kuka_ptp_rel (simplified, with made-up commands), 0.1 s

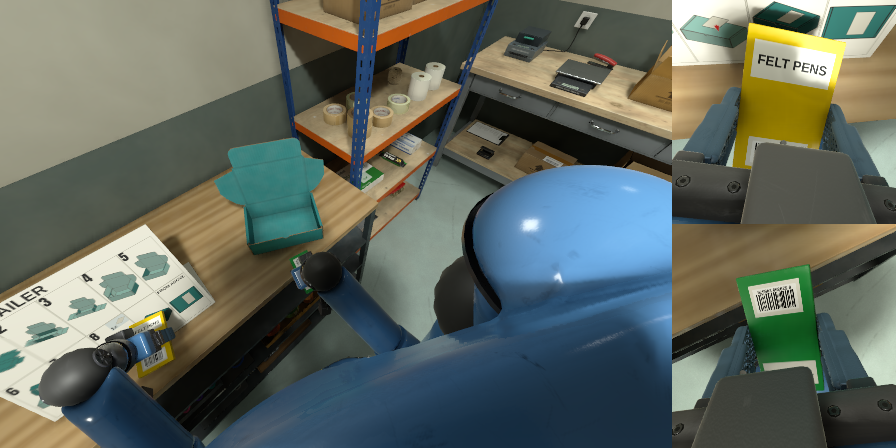R joints -24 -13 141 -12 -102 19, 395 -124 127, 48 0 -88, 0 -100 0, 57. L joints 15 -8 139 6 -107 -11, 415 276 130, 42 0 -91, 0 -100 0, 73. Torso joints 711. Base. Camera 94 -41 768, 51 -30 -81, -51 -86 0

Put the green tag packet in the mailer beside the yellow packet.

R: PTP_REL {A1 -0.14, A2 0.02, A3 0.00, A4 -0.09, A5 -0.05, A6 0.08}
R: GRIP(47.0)
L: PTP_REL {A1 0.13, A2 -0.02, A3 0.00, A4 0.08, A5 0.01, A6 -0.08}
L: GRIP(63.2)
SET_base({forward 2.0, left -9.7, turn_left -0.15})
